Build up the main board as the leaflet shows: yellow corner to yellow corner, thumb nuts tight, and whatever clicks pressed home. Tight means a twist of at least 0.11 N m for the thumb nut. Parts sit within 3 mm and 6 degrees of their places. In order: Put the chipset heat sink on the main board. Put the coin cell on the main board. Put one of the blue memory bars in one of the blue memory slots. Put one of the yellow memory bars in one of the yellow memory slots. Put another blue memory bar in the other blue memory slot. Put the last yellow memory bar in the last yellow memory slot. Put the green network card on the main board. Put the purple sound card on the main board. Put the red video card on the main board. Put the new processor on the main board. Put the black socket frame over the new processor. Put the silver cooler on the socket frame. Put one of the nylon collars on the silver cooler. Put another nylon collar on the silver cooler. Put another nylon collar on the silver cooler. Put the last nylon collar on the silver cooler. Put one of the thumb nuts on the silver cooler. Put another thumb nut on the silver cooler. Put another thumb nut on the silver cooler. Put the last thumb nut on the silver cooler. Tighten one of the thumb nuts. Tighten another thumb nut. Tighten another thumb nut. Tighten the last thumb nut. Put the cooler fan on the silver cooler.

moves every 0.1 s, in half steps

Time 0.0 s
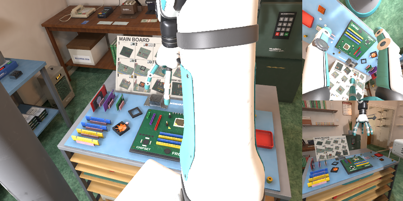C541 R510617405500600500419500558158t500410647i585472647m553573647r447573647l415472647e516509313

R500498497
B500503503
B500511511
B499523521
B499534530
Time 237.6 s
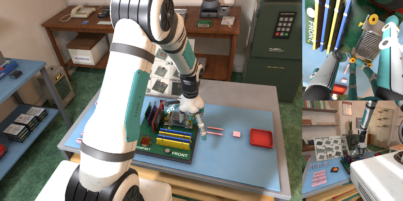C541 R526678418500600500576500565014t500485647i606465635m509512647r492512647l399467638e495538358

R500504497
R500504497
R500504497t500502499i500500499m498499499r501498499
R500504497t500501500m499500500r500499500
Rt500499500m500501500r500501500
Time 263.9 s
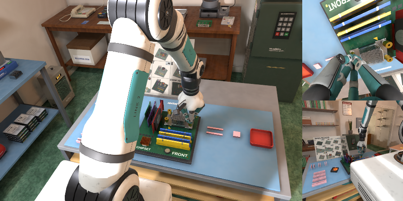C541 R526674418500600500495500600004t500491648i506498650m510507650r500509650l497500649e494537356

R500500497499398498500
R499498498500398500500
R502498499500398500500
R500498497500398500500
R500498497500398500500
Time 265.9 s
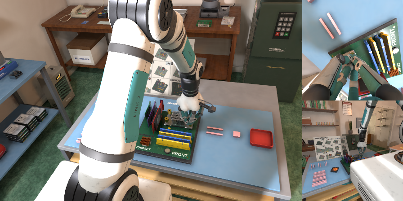C541 R526676418501600500403501525004t500491648i506498650m510507650r500509650l497500649e494538357

R501512494500604500500
R501512494500606503500t500524484i463512473m474471471r519465473l534509475
R501512494500606503500t500520487i469510479m477475477r515470479l528507481
R501512494498604501500i470510480m477476478r514471480l527507482
R500512493500604500500i468510479m476475477r515470479l528508481
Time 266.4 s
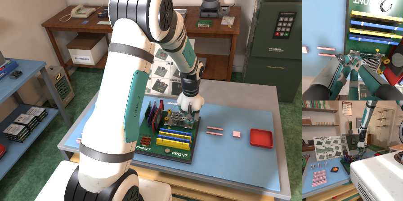C541 R526676418500600500465500594005t500491648i507498650m511507651r501509650l497500649e494538357

R500512493500604500500t500522486i467511477m475474475r516469477l529508479
R500512493498606501500t500522485i466511476m473474474r515468477l531508478
R499512496498606501500t500523484i465513474m471475473r513467476l532507477
R498510497500606500500t500524484i464514473m470476473r512465476l531506477
R496512498500606500500t500526483i463514472m468475472r511466476l530506477
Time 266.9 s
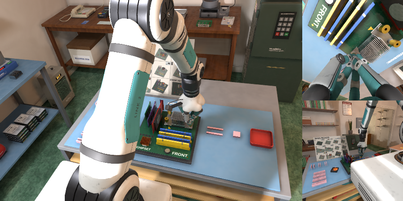C541 R526676417500600500558500582010t500490648i506495651m517501649r509507647l500503647e494538357

R498512501500606500500t500527482i462515470m466476471r511466474l532507475
R501510504500606500500t500527481i461515469m465477471r510465474l532506474
R505510506502604499500t500528480i461515468m464481472r507465475l531503475
R507508510500606497500r506464475l531502475
R511508512500606497500t500527482i467513474m468485478r503468480l527500480
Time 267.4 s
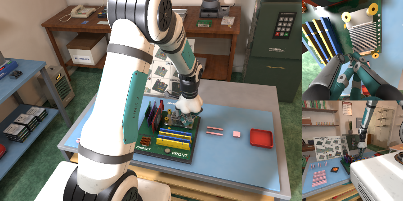C541 R524677415499600499600501499015t500489649i501497648m515490644r516506644l504509644e494538357

R514506512502606496500t500529479i464514469m467485476r504465475l530500476
R515504514503606498500i467512471m468487478r504466476l530497476
R505502511503606498500t500523484i483510483m473494486r502469479l528495479
R511500515502606496500r502470479l528494479
R514500519503608498500t500513492i496507496m479502495r496478490l518492489
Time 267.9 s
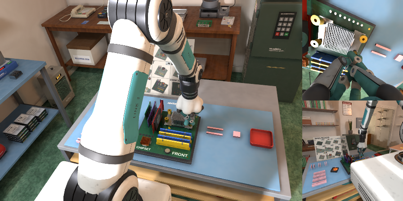C541 R525677417500600500556500417016t500503641i479500634m509477636r520499639l507515640e494538357

R504502502500606500500t500493505i524500515m492526513r478504510l490484509
R500498497502604499500i524500514
R499500498502592499500
R499504498500554500500
Rm491516505
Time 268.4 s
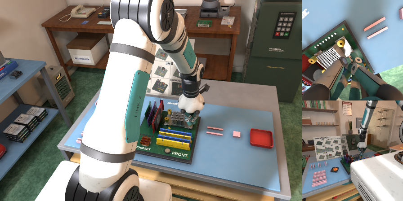C541 R526677418500600500478500403004t500500644i483498637m511487644r512503644l499514645e495538357

hold
hold
hold
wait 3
R497494500
R498486501500492500500
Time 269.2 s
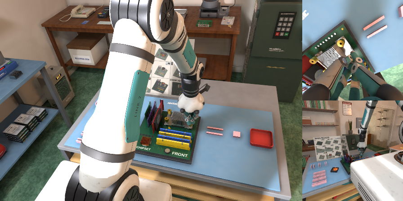C541 R526676418500600500477500403004t500498645i484497638m511488644r510503645l497512646e494538357

R500488500500456500500r487499504
R500492497500416500500
R500496497501398502500
R500498497501396502500
R500500497500394500500
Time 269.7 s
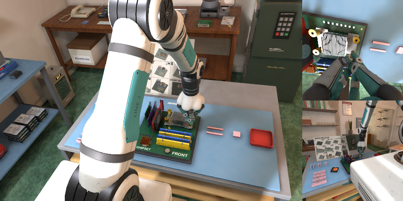C541 R526675418500600500556500417003t500498645i484497639m511488644r510504645l496512647e494537356

R500498497500394500500
R500498497500394500500
R500498497500394500500
R500498497500396500500
R502498499500396500500
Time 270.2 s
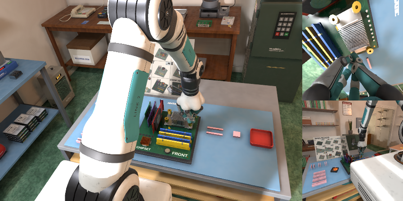C541 R526675418500600500600500502003t500498645i484497639m511488644r510504645l496512647e494537356

R502500499500394500500
R500500497500394500500
R500498497500394500500
R499498498500394500500
R499498498500394500500
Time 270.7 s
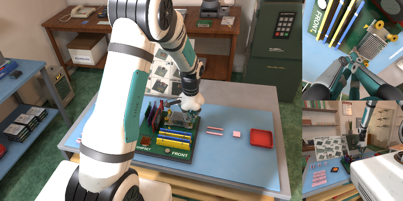C541 R526675418500600500552500585003t500498645i484497639m511488644r510504645l496512647e494537356

R500498497500394500500
R500498497500396500500
R500500497500396500500
R502500499500394500500
R502502499500408500500
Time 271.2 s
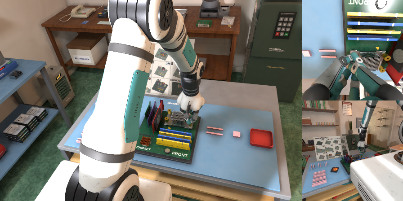C541 R526675418500600500458500591003t500498645i484497639m511488644r510504645l496512647e494537356

R499510496500448500500
R499516496500496500500
R499512496500550500500
R498514497498590501500
R498514497498606501500
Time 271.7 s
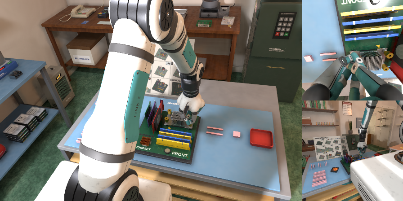C541 R526676418500600501487499599004t500497645i485497639m511488644r511504645l498512646e494538357

R499514496498608501500
R499514496498608501500
R499514496498608501500l499487503
R499514496498608501500
R501512494498608501500
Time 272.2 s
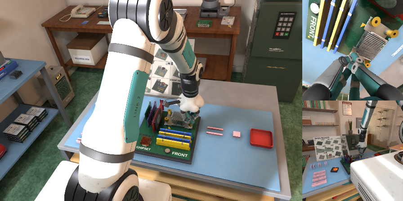C541 R526676418501600501576499564004t500497645i485497639m511488644r511504645l498512645e494538357

R501512494498608501500
R501512494500608503500
R501512494500608503500
R500512497498608501500
R500512497498608501500
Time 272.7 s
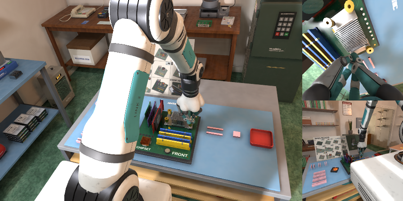C541 R526676418500600500596500471004t500497645i485497639m511488644r511504645l499512645e494538357

R499512496500608500500
R501512494500610500500t500523484i483514483m469484476r511467473l537495473
R501512494501608502500t500499501i518502510m491514505r488499504l499487504
R501512494501608502500
R501510494498608501500
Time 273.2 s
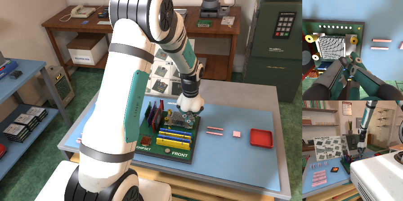C541 R526677418500600501527501404003t500499645i485497640m510488644r512503644l497512646e494538357

R501510494498608501500
R501512494500588500500
R501512494500546500500
hold
R501512494498504501500
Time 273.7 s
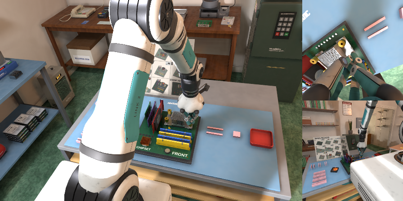C541 R526677418500600501478501403003t500498645i485497640m510488644r511503644l497512646e494538357

hold
hold
R501498494
R499488496500494500500
R500486497500458500500
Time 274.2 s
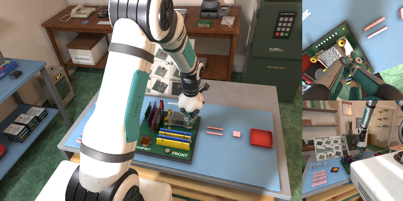C541 R526675418500600500483500401003t500498646i486496640m510488644r510504645l496511647e494538357

R500490497500418500500i516500509m494512504r490501504l500490502
R500494497500400500500t500497501i518500509m494514505r489502504l499490503
R502498499500396500500t500494501i519500508m497517505r487505504l495489503
R502498499500396500500t500489501i526498508m499521503r485508502l491487501
R500498497500396500500i525498508m501521504r487510501l493488499
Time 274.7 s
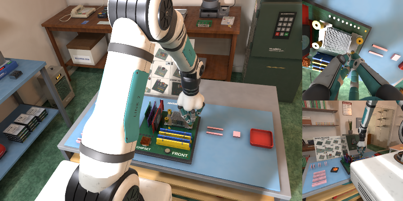C541 R526674418500600500570500429005t500488648i491495639m511498646r503508647l488507649e494537356

R500498497500416500500t500504500i517504512m491510504r492498503l505490502
R500498497500458500500t500513497i508505507m490499499r500490498l513496497
R502500499t500522491i493506495m484485488r510479489l523502489
R502506499t500518491i492503493m486484487r510482488l520504488
R500510497500500500500t500525484i482506484m479475477r516473478l531507478
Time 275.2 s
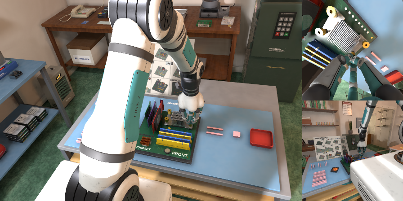C541 R526675418500600500587500451006t500489650i500500645m509509651r497510650l490499650e494537356

R499512498t500530479i474508477m474468469r521467470l538510470
R498514497t500531478i473508475m474467467r521466468l539510468
R498520497t500529480i475507478m475468469r520467470l537509471
R499526496i474507477m474468468r521466469l538509470
R499532496t500530479i473508476m473467467r521465468l538509469
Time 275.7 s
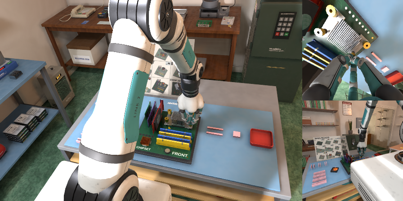C541 R526676418501600500587500452005t500490649i500501644m509508650r497510650l491500649e494538357

R498536494l538509468
hold
Rm473467466
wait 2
R498542494
R497546492498504501500
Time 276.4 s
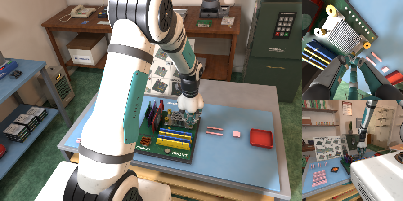C541 R526676417501600501587500451005t500491649i500501644m509508651r498510650l492500649e494538357

R497548492498520501500
R497548492498538501500
R497548492497548502500
R499548491498550504500
R499548491498550501500
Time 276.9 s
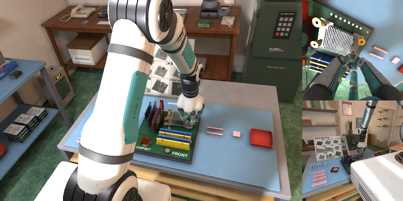C541 R526676417501600501563501423005t500491649i500502644m509508651r498510650l492500649e495538357

R499548491498550501500t500528482i478506481m476471472r517469474l533507475
R499548491497550502500t500524486i483504487m479475479r514473480l528505481
R499548491497550502500t500519490i488502492m482480485r510478486l522504487
R499548491497550502500t500515493i494500497m486485490r507483491l516502492
R497548490496550501500t500512495i497499499m488488492r505486493l513501494
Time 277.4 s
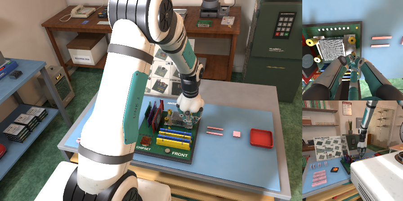C541 R526676418500600502522502402006t500492649i500503645m510510652r497512651l491501650e495538357

R499548488496550501500t500512494m488487491
R499548488496550501500
R499548488496550501500
R499548488494548502500
R499548488494530502500
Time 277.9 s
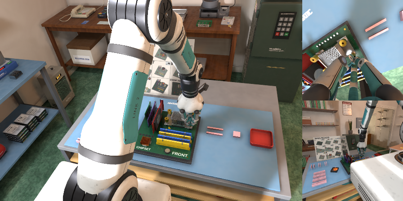C541 R526676418501600502479502402007t500492649i500503645m510510652r497512651l491501650e494538357

hold
hold
R500518490
R503494493494494502500
R503490498496458501500
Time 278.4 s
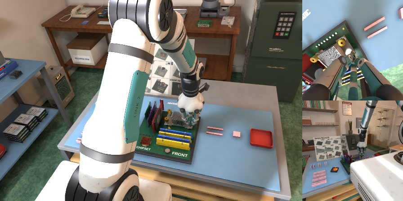C541 R526675418500600500483500401007t500491650i500502645m510510651r497512651l490500650e494538356

R503492498500418500500t500509495i500498500m490490493r504488494l511500495
R499496496500400500500i499498500m489489493r504487494
R499498496500398500500t500510494i498498499m489488492r505486493l512501493
R499500498500396500500t500512493i496499498m488487491r507485492l515502492
R502500499500396500500t500514492i494500496m486485489r508483490l517503490
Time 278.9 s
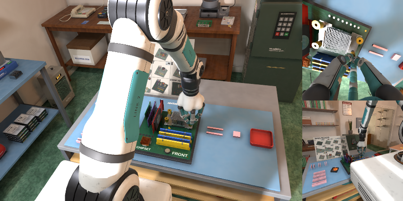C541 R526675418500600500570500429007t500490649i500502644m509509651r496511651l490499650e494537356

R500500497500396500500t500516491i492501495m485483487r510481488l520504489
R500500497500396500500t500517490i490502494m484481486r511479487l521504487
R500500497500396500500t500518490i489502493m483480485r512478486l523505486
R499500498500396500500t500519489i488502492m482480484r512478485l524505485
R499500498500396500500i487503491m482479483r513477484
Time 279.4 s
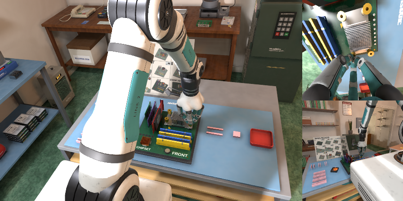C541 R526675417500600500598500519006t500490649i499501644m509509651r496510651l491499650e494537356

R502498499500396500500t500520488i487503490m482478482r513476483l525506484
R502498499500400500500t500521487i486503489m481477481r514475482l526506483
R499506498500432500500i485504489m480476481r515474481l528506482
R499516498500476500500t500523486i483504487m479475479r516473479l529507480
R499516498500530500500t500523485i482505486m479474477r516472478l530507479
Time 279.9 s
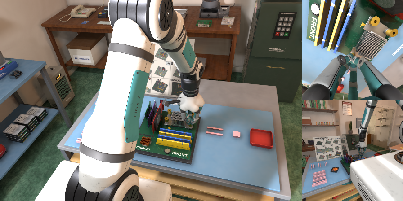C541 R526676418500600501573499568005t500490649i499501644m509508651r497510650l491499650e494538357

R500514497500578500500t500524484m478474476r517472477l531508478
R499514496498600501500t500525484i481505485m478473476r517471477l532508477
R499514496500606503500t500526483i479506483m476472474r518470475l533508475
R500514497501606502500t500527482i477506481m476471472r519468473l534508474
R500514497500606500500t500528481i477507480m475470471r519468472l535509473
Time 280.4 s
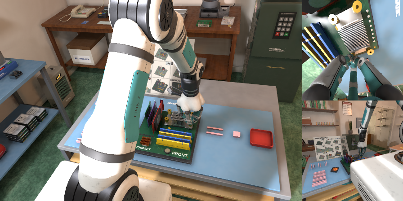C541 R526676418501600500599500483005t500490649i499501644m509508651r497510650l491499650e494538357

R499514496500606500500t500528480i476507479m475469469r520467470l536509471
R499514496501606502500t500529479i475507478m474469468r520466469l537509470
R499514496501606502500t500530479i474507477m473468467r521465468l538509469
R499514496500608500500t500530478i474508476m473467466r521465467l538510468
R499514496500608500500
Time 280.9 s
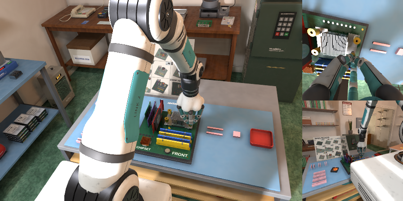C541 R526676418501600500540500408005t500491649i499501644m509508651r497510650l492499650e494538357

R499514496500606500500
R501516494500606500500
R499516496500578500500
R498516494500536500500
hold
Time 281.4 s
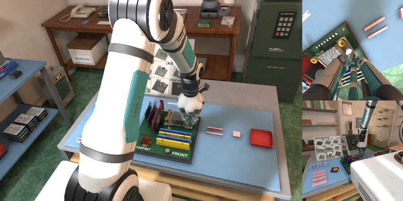C541 R526676418501600501477501403005t500491649i499501644m509507651r498510650l492500650e494538357

hold
R501502494498502501500
R500490497498494501500
R502488499500458500500
R500490497500418500500t500529479m473468467
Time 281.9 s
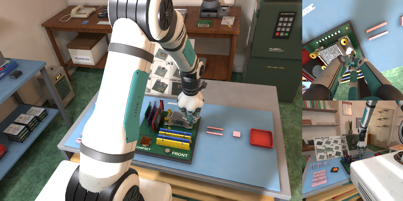C541 R526675418500600500499500400005t500491649i499501644m509508651r497510650l491499650e494537356

R499496496500400500500t500524483i480505483m477473475r517471475l532508475
R500498497500396500500t500509493i497500495m488488487r505487490l513502490
R500498497500396500500t500494499i512495502m498502495r494502498l495496498
R500498497500396500500t500495498i515494503m500504496r493504498l493496499
R500500497500416500500t500508499i505498508m494496501r501494501l505500501
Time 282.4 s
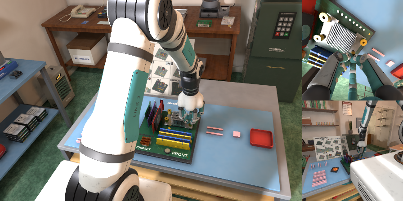C541 R526674418500600500582500442012t500485648i506497644m509511647r492511648l487496648e494537356

R502500499500458500500t500508498i502500505m494494500r505492501l509502501
Rl510503500
Rt500506497i493502499m494491497r506492497l509503497
Rt500512494i487504494m490485492r510486491l516506491
Rt500520489i475508485m482475482r517476482l527510482
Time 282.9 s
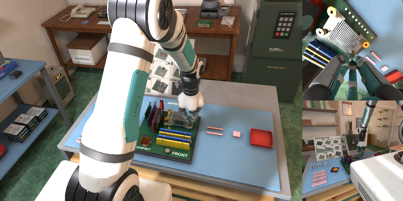C541 R526674418500600500587500451003t500489649i507498650m507509652r496506651l492496651e494537356

Rt500528481i464511472m475465468r523468470l537513469
Rt500529479i463512468m474465465r524467467l540515466
Rl539514467
Ri464511469
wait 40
R500500497
R500504497
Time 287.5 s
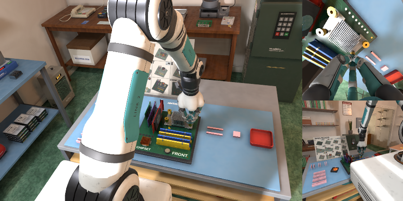C541 R526675418500600500587500451001t500491648i505499649m506509651r496506650l493497650e494537356

R499508496
R499512496
R499514496
R498522494
R498528494
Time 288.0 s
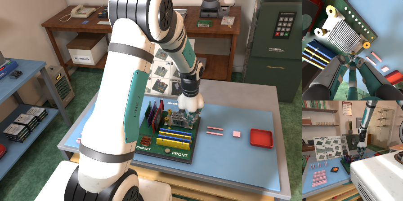C541 R526676418501600501587500451001t500491648i505499649m505509651r496506650l493497650e494538357

R498534494
R498538494
hold
hold
R497542492
R496546491497502502500
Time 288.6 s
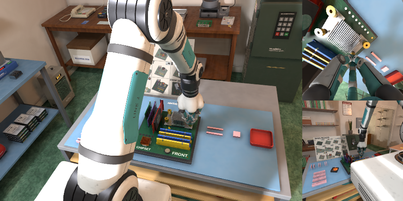C541 R526676418501600501587500451001t500491648i505499649m505509651r496506650l493497650e494538357

R496546491497520502500
R497546490497538502500
R496546491497548502500
R496546491497550502500
R497546490497550502500
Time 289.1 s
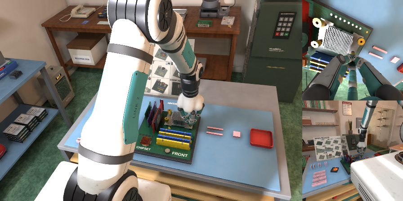C541 R526676418501600502563501423001t500491648i505499649m505509651r496506650l493497650e494538357

R497546490497550502500
R497546490497550502500
R499546491497550502500
R499546491497550502500
R499546491497550502500
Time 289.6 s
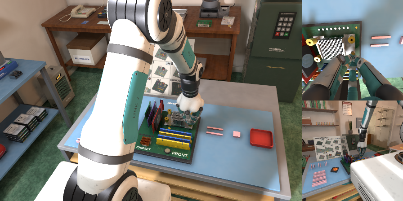C541 R526676418501600502522501402001t500491648i505499649m505508651r496506650l493497650e494538357

R497546490497550502500
R497546490497550502500
R497546490497550502500
R497546490497546502500
R497546490497530502500m475465466
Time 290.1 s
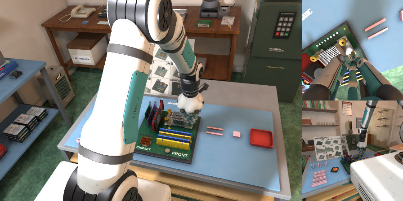C541 R526676418501600502479502402001t500491648i505499649m505508651r496506650l493497650e494538357

hold
hold
R498518494
R500496497496494501500
R502490499497458500500
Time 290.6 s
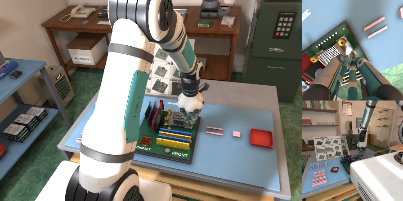C541 R526675418501600500483500401001t500491648i505499649m505509651r496506650l493497650e494538356

R502492499500418500500
R499496496500402500500
R499498496500398500500
R502500499500398500500
R502500499500398500500
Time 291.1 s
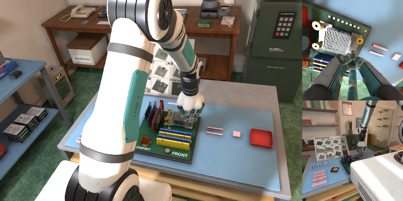C541 R526675418501600500569500427001t500491648i505499649m505509651r496506650l493497650e494537356

R500500497500398500500
R500500497500398500500
R500500497498398501500
R502500499498398501500
R502500499500398500500
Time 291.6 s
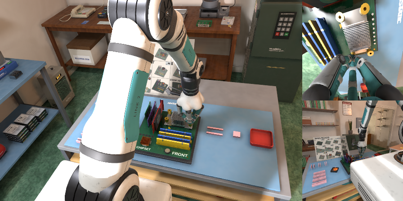C541 R526675418500600500599500516001t500491648i505499649m505509651r496506650l493497650e494537356

R500500497500398500500
R499498498500398500500
R499498498500398500500
R500500497500398500500
R502500499500396500500
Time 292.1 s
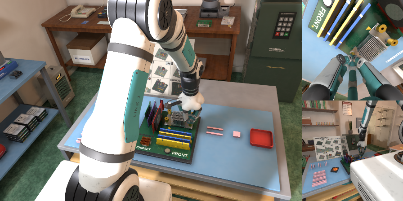C541 R526675418500600500543500590001t500491648i505499649m505509651r496506650l493497650e494537356

R502500499500396500500
R500500497500398500500
R500500497500398500500
R500498497500398500500
R500498497500398500500
